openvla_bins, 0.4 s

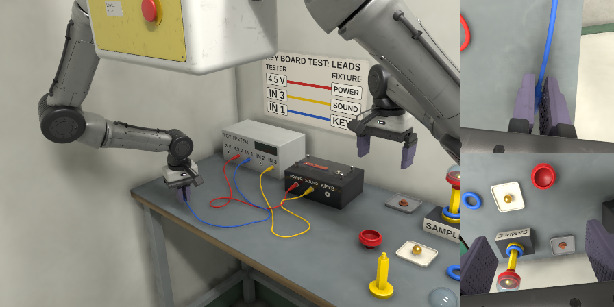R 350 4 970, 7 92 39, -69 -24 68, 94. L -143 129 1300, 4 90 43, -90 22 -37, 10. Camera 655, -7 -92 -39

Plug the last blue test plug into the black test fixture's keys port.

128 128 128 128 128 128 255 197 113 105 132 178 149 0
